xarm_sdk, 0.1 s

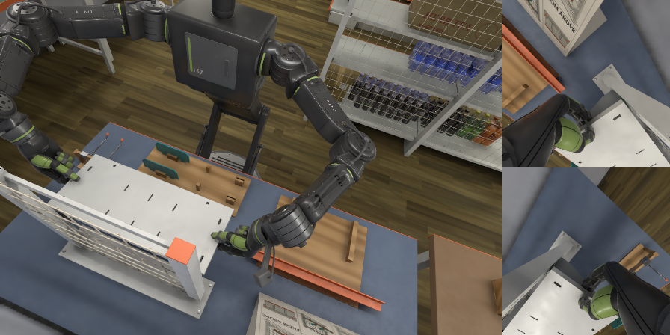R 545 -179 999, 1 92 -39, 5 -39 -92, 7, tips 14 37 124, 22 60 126, 6 60 125, -10 43 56, -22 42 51. L 540 229 1000, 3 -92 -40, -3 -40 92, 7, tips 16 -35 124, 25 -58 126, 5 -58 126, -10 -43 56, -22 -41 51. Base. Camera 734 313 1632, -55 -11 -83, -36 93 11
right.set_servo_cartesian([545.5, -179.1, 999.5, -112.8, -2.6, 0.6])
right.set_gripper_position(66)
right.move_thumb(14.1, 37.2, 123.7)
right.move_index(22.3, 59.6, 125.6)
right.move_middle(5.7, 59.6, 125.5)
right.move_ring(-9.9, 42.6, 55.6)
right.move_little(-21.8, 41.9, 51.2)
left.set_servo_cartesian([540.1, 229.0, 999.6, 113.6, -2.0, 0.7])
left.set_gripper_position(65)
left.move_thumb(15.6, -35.3, 124.1)
left.move_index(25.3, -57.8, 126.0)
left.move_middle(4.6, -57.6, 125.6)
left.move_ring(-9.9, -43.0, 55.6)
left.move_little(-21.7, -41.4, 50.8)
base.move(0.0, 0.0, 0.0)

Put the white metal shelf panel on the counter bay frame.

right.set_servo_cartesian([546.7, -179.0, 996.3, -112.9, -2.7, 0.6])
right.set_gripper_position(0)
right.move_thumb(14.7, 57.1, 115.8)
right.move_index(20.5, 44.0, 119.5)
right.move_middle(5.4, 48.3, 120.2)
right.move_ring(-10.1, 42.4, 55.6)
right.move_little(-21.1, 41.0, 51.9)
left.set_servo_cartesian([540.4, 228.9, 996.3, 113.8, -2.0, 0.7])
left.set_gripper_position(0)
left.move_thumb(16.9, -55.4, 116.9)
left.move_index(22.0, -45.8, 121.7)
left.move_middle(4.9, -40.8, 115.7)
left.move_ring(-10.0, -42.9, 55.5)
left.move_little(-21.3, -41.4, 50.9)
